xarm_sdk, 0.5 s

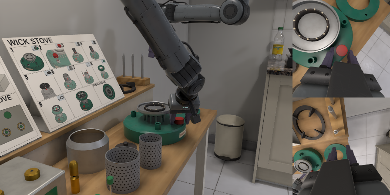R 469 -291 259, 14 1 -99, 7 -100 0, 32. L 186 33 72, 33 -47 -82, -82 -57 0, 45. Base. Camera -135 834 400, 48 -83 -27, -87 -50 0
right.set_servo_cartesian([469.3, -290.8, 258.9, -179.9, -7.9, 3.9])
right.set_gripper_position(285)
left.set_servo_cartesian([185.7, 32.9, 72.4, -179.9, -35.2, -55.5])
left.set_gripper_position(407)
base.move(0.0, 0.0, 0.0)

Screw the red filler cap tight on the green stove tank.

right.set_servo_cartesian([469.2, -290.9, 258.8, -179.8, -7.9, 3.9])
left.set_servo_cartesian([183.3, 27.5, 72.0, -180.0, -34.9, -20.2])
base.move(-0.1, 0.1, 0.0)
